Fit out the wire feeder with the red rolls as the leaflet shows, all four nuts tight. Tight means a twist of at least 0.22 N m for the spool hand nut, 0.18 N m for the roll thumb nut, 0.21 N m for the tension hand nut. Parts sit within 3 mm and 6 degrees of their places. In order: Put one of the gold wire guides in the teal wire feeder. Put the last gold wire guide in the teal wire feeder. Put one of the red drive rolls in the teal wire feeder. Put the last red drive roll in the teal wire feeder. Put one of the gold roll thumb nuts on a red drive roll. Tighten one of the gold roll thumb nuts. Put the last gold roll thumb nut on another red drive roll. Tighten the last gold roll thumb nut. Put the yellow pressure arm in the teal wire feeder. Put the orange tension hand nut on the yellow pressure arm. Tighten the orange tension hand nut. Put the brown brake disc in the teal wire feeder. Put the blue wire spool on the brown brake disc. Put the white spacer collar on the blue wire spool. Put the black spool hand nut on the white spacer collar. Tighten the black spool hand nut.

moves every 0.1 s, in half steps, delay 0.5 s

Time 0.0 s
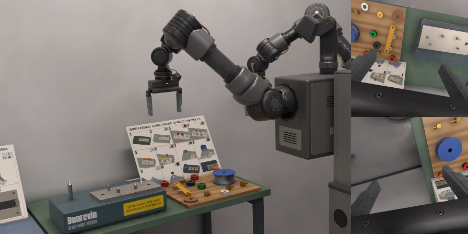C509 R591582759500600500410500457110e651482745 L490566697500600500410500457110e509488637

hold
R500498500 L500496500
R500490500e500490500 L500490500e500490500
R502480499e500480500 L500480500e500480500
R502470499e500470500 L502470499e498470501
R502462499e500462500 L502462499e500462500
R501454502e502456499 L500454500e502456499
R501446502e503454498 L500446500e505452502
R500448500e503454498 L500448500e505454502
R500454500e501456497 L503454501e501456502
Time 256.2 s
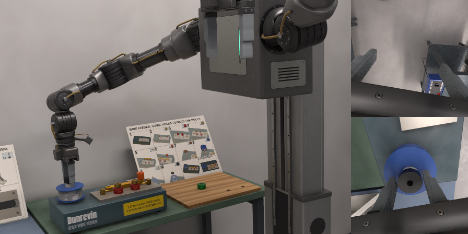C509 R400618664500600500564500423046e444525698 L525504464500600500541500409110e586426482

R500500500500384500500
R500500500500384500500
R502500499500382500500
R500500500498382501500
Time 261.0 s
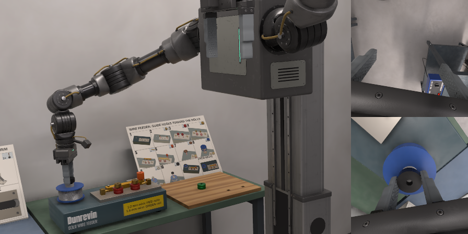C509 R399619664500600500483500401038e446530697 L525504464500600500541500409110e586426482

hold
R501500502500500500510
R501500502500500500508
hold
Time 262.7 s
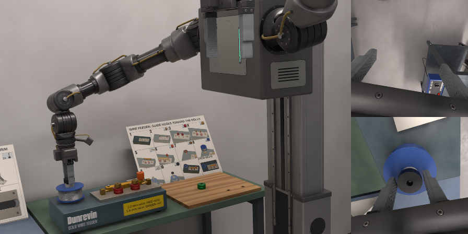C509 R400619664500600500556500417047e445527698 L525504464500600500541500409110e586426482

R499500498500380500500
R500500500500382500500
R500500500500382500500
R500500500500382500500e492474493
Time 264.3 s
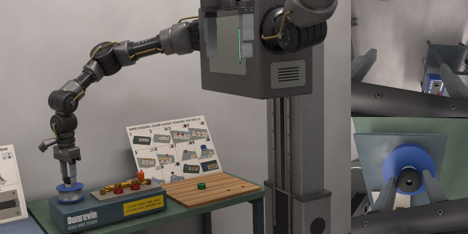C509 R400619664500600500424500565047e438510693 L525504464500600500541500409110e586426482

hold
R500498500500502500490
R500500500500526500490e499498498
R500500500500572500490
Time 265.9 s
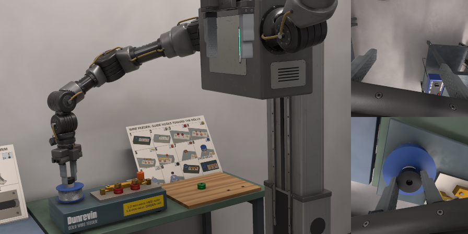C509 R400619664500600500567500574038e441518697 L525504464500600500541500409110e586426482

R499498503500610500500
R500500504500594500500
R502498503500572500500
R502498503500552500500
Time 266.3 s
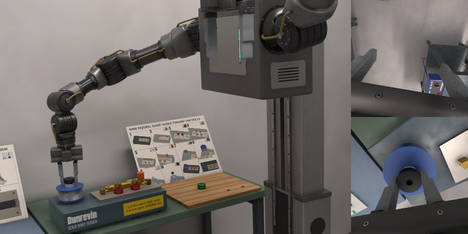C509 R400619664500600500600500508038e442521697 L525504464500600500541500409110e586426482

R502498503499540498500
R502498503499536498500
R502498503500530500500
R502498503500520500500
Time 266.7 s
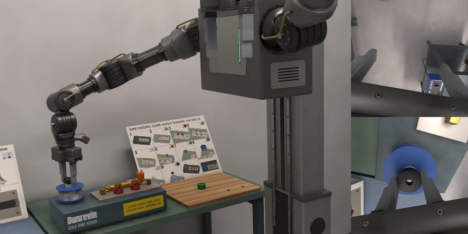C509 R399619664500600500576500435038e444525697 L525504464500600500541500409110e586426482

R502498503500516500500
R501500502500498500500
hold
hold
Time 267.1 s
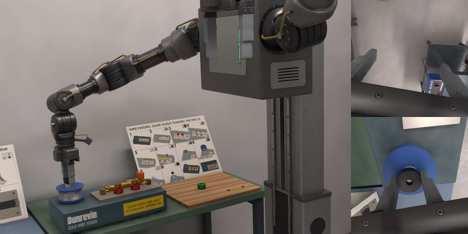C509 R399619664500600500559500419038e444526697 L525504464500600500541500409110e586426482

hold
hold
R501500502500498500511
R501496502
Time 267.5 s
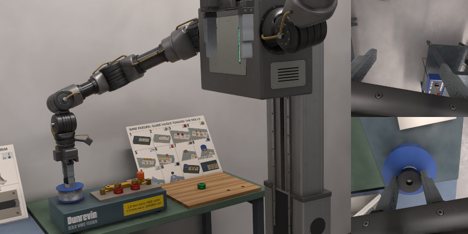C509 R399619664500600500555500416038e445527697 L525504464500600500541500409110e586426482

R504480503
R508458502500498500522e495472519
R522426502e492446534
R538404499500500500540e492426543
R562414500502500499536e503430551
R576422501500498500536e509428557
R584436504499498498500e511428553
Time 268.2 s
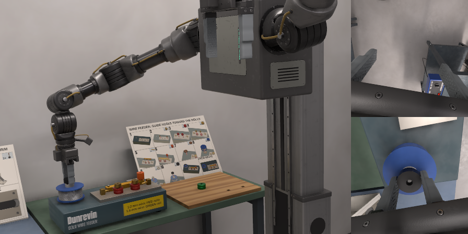C509 R399619664500600500555500417038e445527698 L525504464500600500541500409110e586426482

R590446505e515438547
R584456504e511444533
R574464502e507452521
R556472501501500497500e504464511
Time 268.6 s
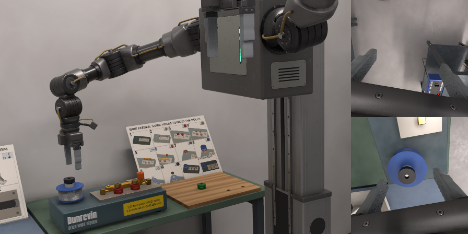C509 R407602664499600500555501417088e444514707 L526504464500600500541500409110e586426482

R534482499e505482509
R515492498e502490503
hold
hold
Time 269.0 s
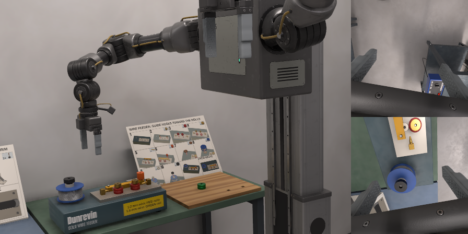C509 R424591665499600500556501417110e447501717 L525504464500600500541500409110e586426482

hold
hold
R502498499
hold
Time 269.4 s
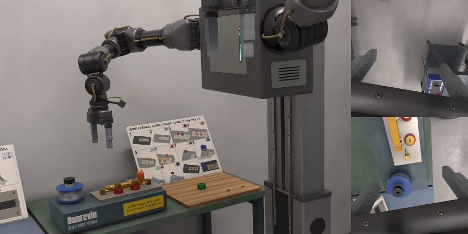C509 R432586666499600500555501417110e448496719 L526504464500600500541500409110e586426481

R501498497
hold
hold
hold
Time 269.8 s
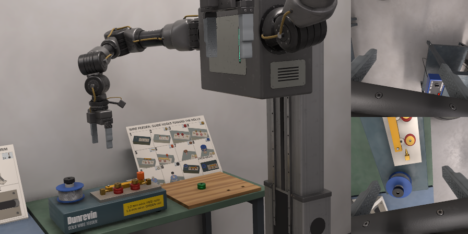C509 R432587666500600500556500417110e448496719 L525504464500600500541500409110e586426482

hold
hold
hold
hold
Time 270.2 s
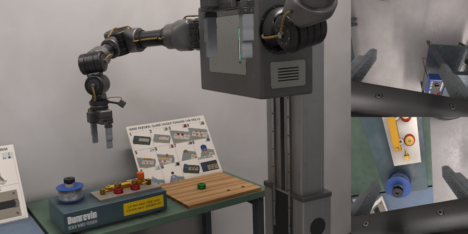C509 R432586665500600500556500417110e448495719 L525504464500600500541500409110e586426482

hold
hold
hold
hold
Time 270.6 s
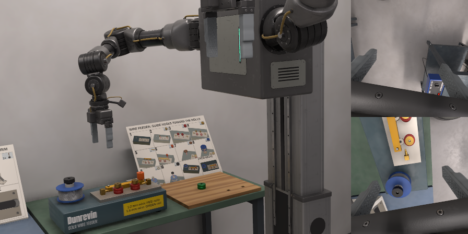C509 R432586665500600500556500417110e448495719 L525504464500600500541500409110e586426482

hold
hold
hold
hold
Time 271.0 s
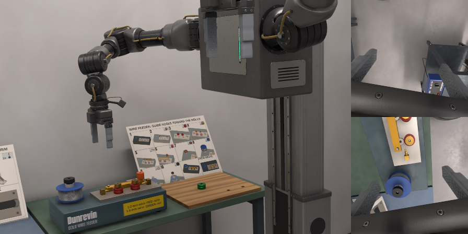C509 R432586665500600500556500417110e448495719 L525504464500600500541500409110e586426482

done
